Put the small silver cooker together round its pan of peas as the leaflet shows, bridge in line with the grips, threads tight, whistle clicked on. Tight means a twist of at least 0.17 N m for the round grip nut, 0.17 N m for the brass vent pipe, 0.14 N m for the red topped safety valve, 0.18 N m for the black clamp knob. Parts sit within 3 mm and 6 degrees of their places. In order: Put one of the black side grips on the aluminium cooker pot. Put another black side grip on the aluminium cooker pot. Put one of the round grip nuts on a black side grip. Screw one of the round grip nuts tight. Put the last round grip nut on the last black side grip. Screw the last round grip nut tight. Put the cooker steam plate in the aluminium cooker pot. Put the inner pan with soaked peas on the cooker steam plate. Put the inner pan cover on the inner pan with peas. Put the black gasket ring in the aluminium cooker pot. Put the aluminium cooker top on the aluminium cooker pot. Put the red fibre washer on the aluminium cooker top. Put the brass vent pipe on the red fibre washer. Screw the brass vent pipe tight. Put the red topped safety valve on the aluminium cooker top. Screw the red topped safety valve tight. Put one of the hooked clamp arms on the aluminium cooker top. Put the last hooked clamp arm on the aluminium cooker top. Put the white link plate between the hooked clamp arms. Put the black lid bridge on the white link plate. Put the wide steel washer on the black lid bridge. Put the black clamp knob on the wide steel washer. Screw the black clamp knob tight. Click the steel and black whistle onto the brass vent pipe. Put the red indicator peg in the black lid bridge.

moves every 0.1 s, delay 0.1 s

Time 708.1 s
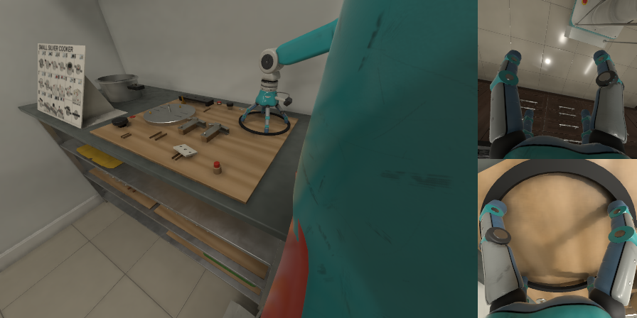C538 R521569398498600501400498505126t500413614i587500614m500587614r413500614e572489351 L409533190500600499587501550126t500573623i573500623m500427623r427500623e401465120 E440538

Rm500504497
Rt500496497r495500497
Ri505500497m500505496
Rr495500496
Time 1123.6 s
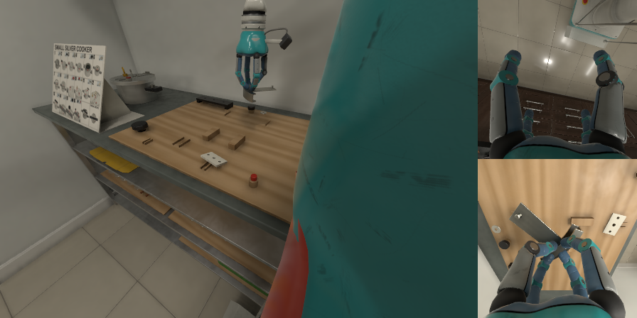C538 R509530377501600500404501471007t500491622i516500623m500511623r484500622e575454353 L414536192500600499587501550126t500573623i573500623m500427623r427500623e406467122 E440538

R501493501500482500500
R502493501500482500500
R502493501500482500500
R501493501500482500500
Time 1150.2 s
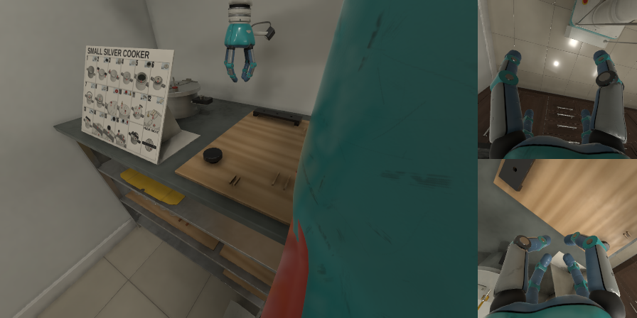C539 R505526387501600500442501418032t500478623i523500623m500522623r478500623e567464360 L417536193500600499587501550126t500573623i573500623m500427623r427500623e405467125 E440538

B428500505
B428500505
B430500504
B433500503
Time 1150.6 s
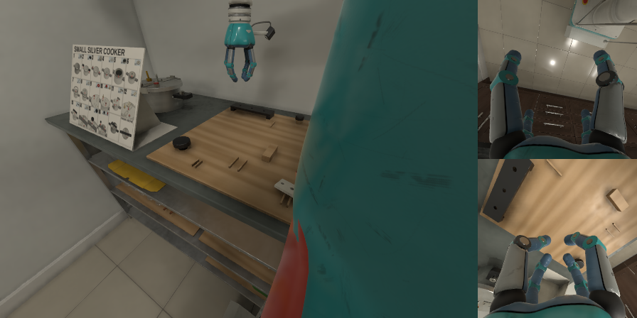C538 R505528387501600500443501418032t500478623i523500623m500522623r478500623e568466360 L419538191499600499586501551126t500573623i573500623m500427623r427500623e408469123 E440538

B435500503
B438500503
B442500503
B447500503
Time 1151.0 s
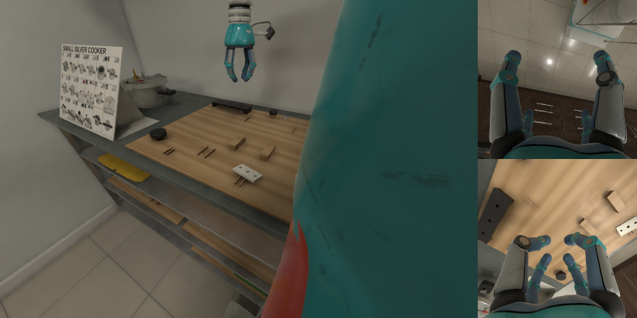C538 R501526388501600500443501418032t500478623i523500623m500522623r478500623e564463361 L415536193499600499586501550126t500573623i573500623m500427623r427500623e404466124 E440538

L500499500 B451500503
B456500503
B462500503
B468500503
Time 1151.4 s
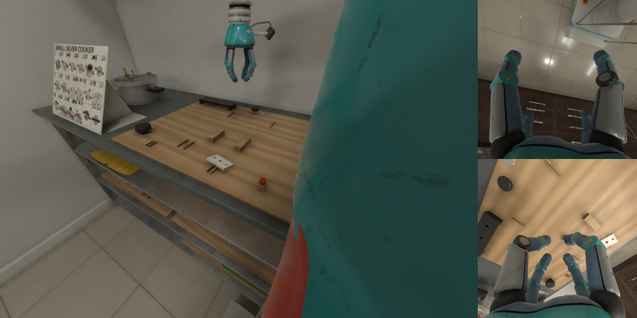C539 R502526385501600500444501417032t500478623i523500623m500522623r478500623e566463358 L416536189499600499586501551126t500573623i573500623m500427623r427500623e407467120 E440538

B473500503
B480500503
B486500503
B492500502
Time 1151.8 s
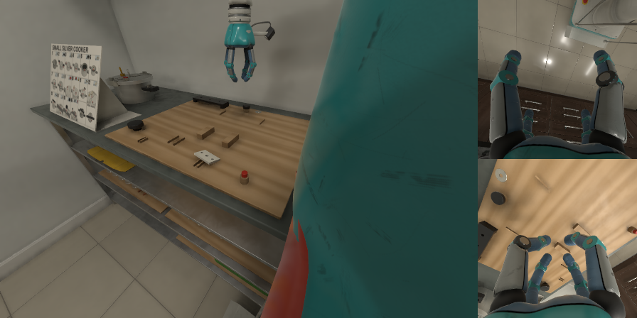C538 R501526386501600500443501418032t500478623i523500623m500522623r478500623e566463358 L414536191499600499587501550126t500573623i573500623m500427623r427500623e405467121 E440538

hold
hold
hold
hold
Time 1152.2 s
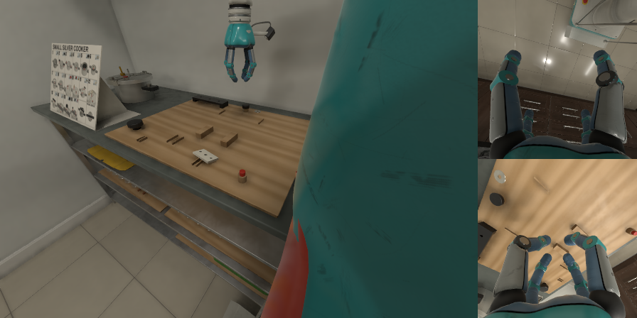C538 R500526387501600500443501418032t500478623i523500623m500522623r478500623e566463358 L414536192500600499587501550126t500573623i573500623m500427623r427500623e406467121 E440538

hold
hold
R500499500 L500499500
hold
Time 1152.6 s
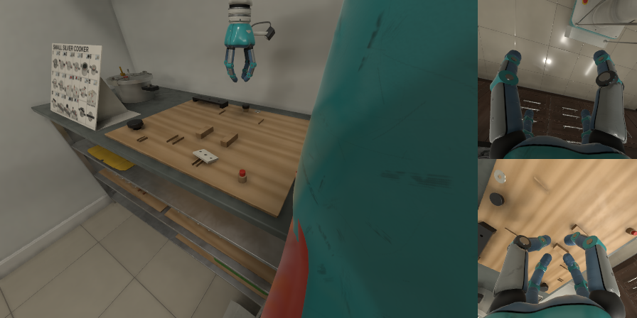C538 R500526387501600500443501418032t500478623i523500623m500522623r478500623e566463358 L414536192500600499587501550126t500573623i573500623m500427623r427500623e406467121 E440538

hold
hold
Rt500498501i502500501m500502501r497500501
Rt500487504i513500503m500513504r480500504
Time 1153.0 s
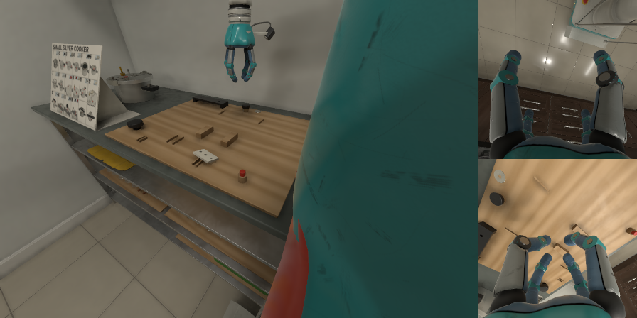C538 R500526387501600500443501418032t500478623i523500623m500522623r478500623e566463358 L414536192500600499587501550126t500573623i573500623m500427623r427500623e406467121 E440538

Rt500471505i547500501m500531504r455500501
Rt500458500i557500494m500543500r436500489
Rt500462496i557500484m500539496r445500483
Ri531500487
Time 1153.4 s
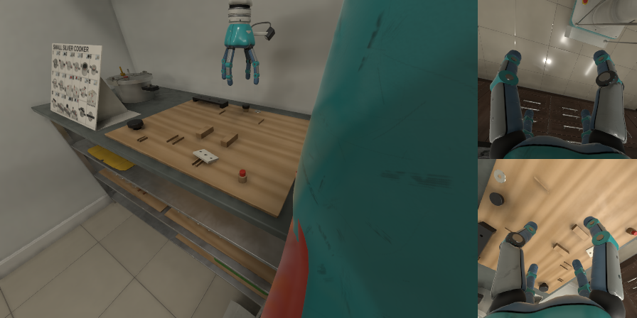C538 R501526387501600500443501418098t500444627i568500625m500555628r428500624e566463358 L414536192500600499587501550126t500573623i573500623m500427623r427500623e406467121 E440538

Ri514500492r485500490
Ri507500494r493500494
Ri506500495
R500499498500502500500t500509500i506500495m500493500
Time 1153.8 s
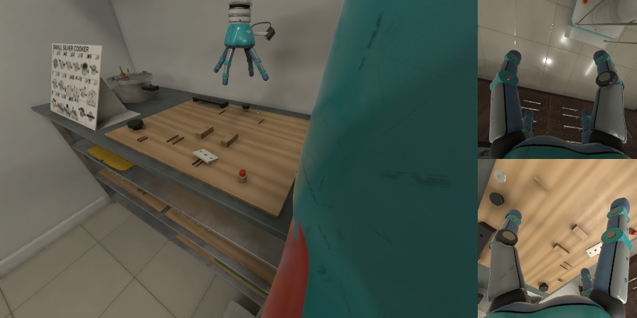C538 R501526387501600500443501418126t500427623i591500613m500572623r405500610e566463358 L414536192500600499587501550126t500573623i573500623m500427623r427500623e406467121 E440538

R499501495500505500500t500513500m500488500
R497503491500509500500t500512500m500489500
R496505488500513500500t500509499m500490499
R495506486500516500500t500506500m500489500
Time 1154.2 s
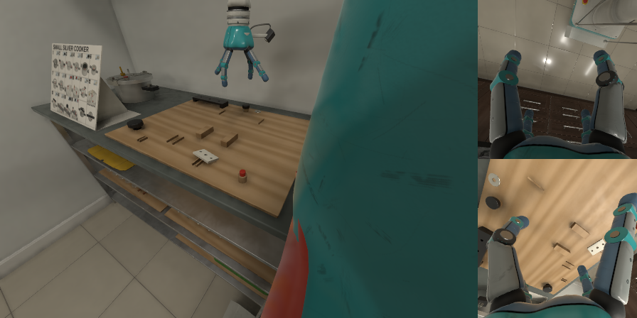C538 R499527384501600500435501424108t500440623i596500608m500561624r407500611e566464358 L414536192500600499587501550126t500573623i573500623m500427623r427500623e406467121 E440538

R494506487500517500500t500505500m500489500
R493506487500517500500t500505500m500495500
R493506486500517500500t500506500m500496500
R493506486500517500500t500498500m500496500r497500497
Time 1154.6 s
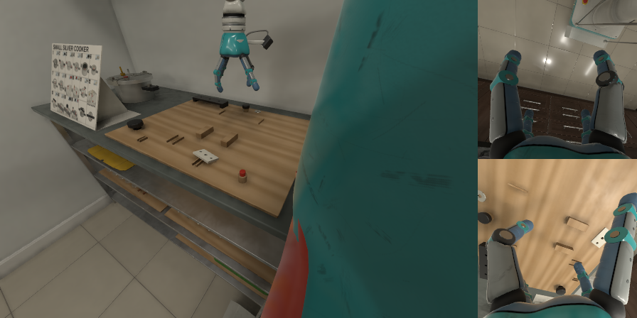C538 R496531378501600499418501443091t500447623i596500608m500551623r407500611e565465358 L414536192500600499587501550126t500573623i573500623m500427623r427500623e406467121 E440538

R493506486500517500500t500502500i498500502m500488499r498500499
R493506487500517500500t500502500i499500500m500499500r497500497
R493506487500517501500t500503500m500499500
R493506487500517501500t500503500i501500499m500505500
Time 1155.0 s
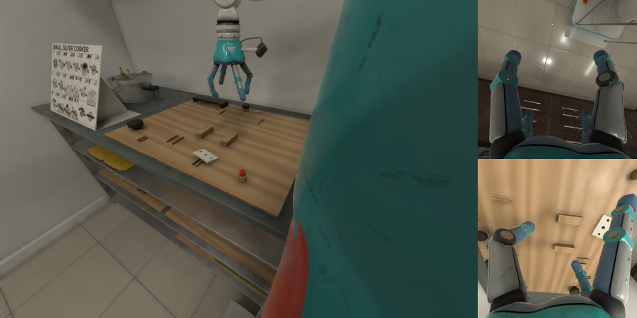C538 R493534373501600499406501466082t500449623i595500610m500544623r406500610e564468359 L414536192500600499587501550126t500573623i573500623m500427623r427500623e406467121 E440538

R494506487500517500500i503500497
R494506487500518500500i503500497
R494507486500517500500i503500497
R494508485500517500500
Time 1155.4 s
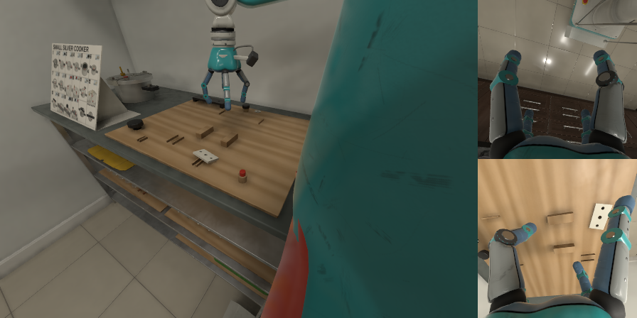C538 R490538367501600499400501492084t500451623i593500611m500548623r404500609e562471359 L414536192500600499587501550126t500573623i573500623m500427623r427500623e406467121 E440538

R493508485500517500500
R493508484500517500500
R493508485500517500500
R493508485500517500500
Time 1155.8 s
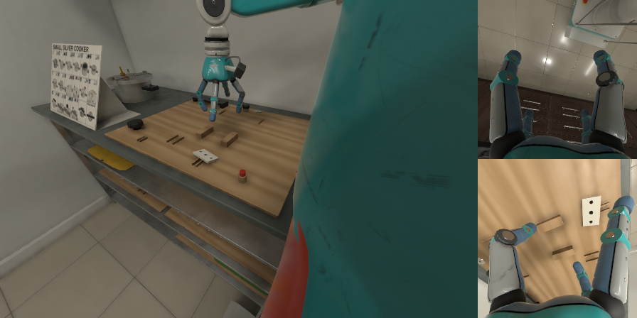C538 R487542361501600499402501517084t500451623i593500611m500548623r404500609e559475360 L414536192500600499587501550126t500573623i573500623m500427623r427500623e406467121 E440538

R492508486500517500500
R492509486500517500500
R492511484500517500500
R492511483500517500500
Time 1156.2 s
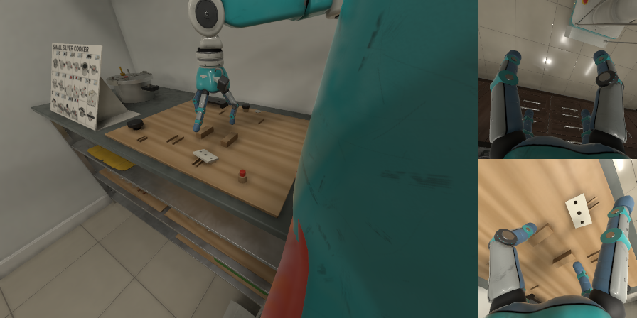C538 R483547355501600499409501542084t500451623i593500611m500548623r404500609e555480360 L414536192500600499587501550126t500573623i573500623m500427623r427500623e406467121 E440538

R492511483500517500500
R492510483500517500500
R492510483500517500500e489511499
R493509484500516500500
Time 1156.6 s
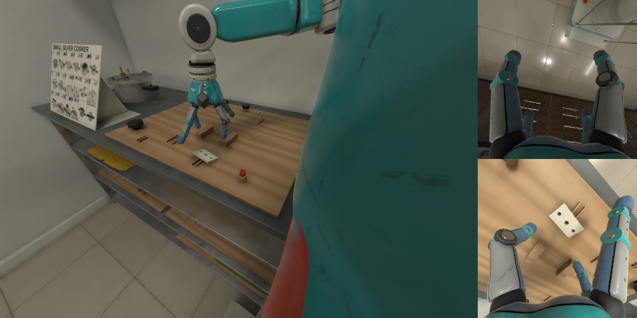C538 R480552347501600499423501564084t500451623i593500611m500548623r404500609e551486359 L414536192500600499587501550126t500573623i573500623m500427623r427500623e406467121 E440538

R494506488500512501500
R497503492500508501500
R500501496
hold
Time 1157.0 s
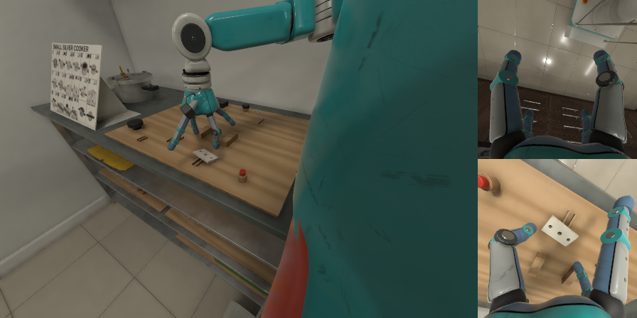C538 R477555343500600499435500576084t500451623i593500611m500548623r404500609e548490359 L414536192500600499587501550126t500573623i573500623m500427623r427500623e406467121 E440538

hold
hold
hold
hold
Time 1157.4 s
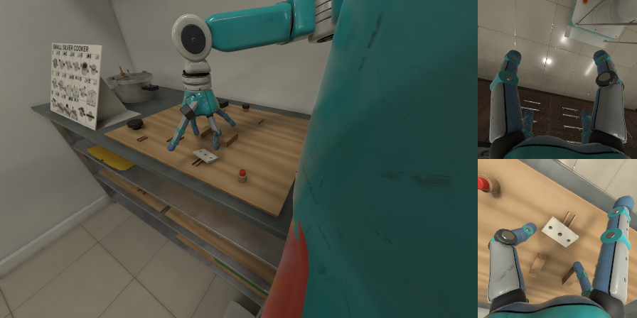C538 R477555343500600499434501576084t500451623i593500611m500548623r404500609e548490359 L414536192500600499587501550126t500573623i573500623m500427623r427500623e406467121 E440538

hold
hold
R501498500
hold
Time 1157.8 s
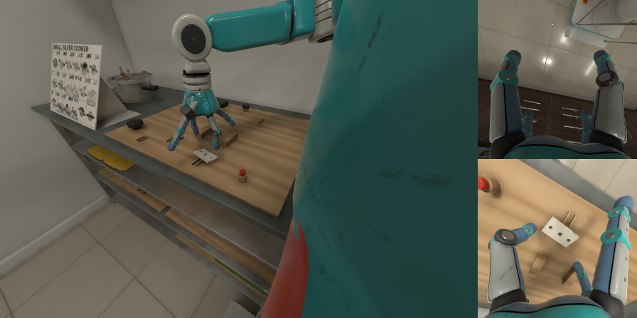C538 R477555343500600499434501576084t500451623i593500611m500548623r404500609e548490359 L414536192500600499587501550126t500573623i573500623m500427623r427500623e406467121 E440538

hold
hold
R500500500
R500502500
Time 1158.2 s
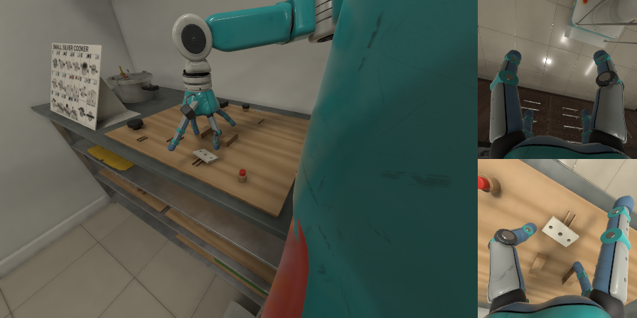C538 R478555343500600499434501576084t500451623i593500611m500548623r404500609e548490359 L414536192500600499587501550126t500573623i573500623m500427623r427500623e406467121 E440538

R500503500500501500500
R499503500
R499503499500501500500
R500503499500501499500
